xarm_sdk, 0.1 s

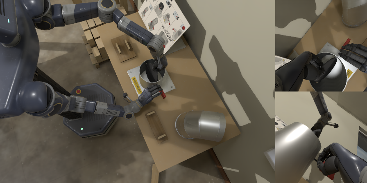R 588 -120 893, 90 34 -27, 20 21 96, 1, tips 17 41 121, 20 53 122, 5 59 123, -13 64 122, -28 60 109. L 585 -19 944, -47 -3 -88, -88 6 47, 0, tips 15 -43 124, 21 -60 123, 4 -55 125, -12 -54 121, -27 -57 109. Base. Camera 426 -458 1967, 3 30 -95, 98 -18 -2
right.set_servo_cartesian([588.4, -120.1, 893.1, 105.5, 6.7, 112.6])
right.set_gripper_position(6)
right.move_thumb(17.1, 40.8, 120.5)
right.move_index(20.4, 53.4, 122.4)
right.move_middle(4.7, 59.4, 123.4)
right.move_ring(-12.7, 63.7, 121.7)
right.move_little(-27.8, 60.4, 109.3)
left.set_servo_cartesian([585.1, -19.1, 944.2, 152.1, -3.1, -92.3])
left.set_gripper_position(0)
left.move_thumb(15.4, -43.2, 123.6)
left.move_index(20.9, -60.1, 122.9)
left.move_middle(3.7, -54.9, 125.0)
left.move_ring(-12.4, -54.1, 120.7)
left.move_little(-27.1, -57.2, 109.3)
base.move(0.0, 0.0, 0.0)

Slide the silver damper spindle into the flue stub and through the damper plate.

right.set_servo_cartesian([589.4, -120.2, 893.4, 105.5, 6.6, 112.5])
right.set_gripper_position(319)
right.move_thumb(15.1, 18.2, 124.0)
right.move_index(21.4, 76.3, 125.5)
right.move_middle(3.6, 77.7, 125.4)
right.move_ring(-12.7, 78.4, 121.7)
right.move_little(-27.9, 78.4, 109.9)
left.set_servo_cartesian([585.7, -19.0, 945.5, 152.1, -3.1, -92.3])
left.move_thumb(14.8, -58.4, 116.7)
left.move_index(20.6, -55.8, 122.0)
left.move_middle(4.6, -45.0, 120.0)
left.move_ring(-12.4, -54.2, 120.7)
left.move_little(-27.1, -57.1, 109.3)
base.move(0.1, -0.2, 0.0)
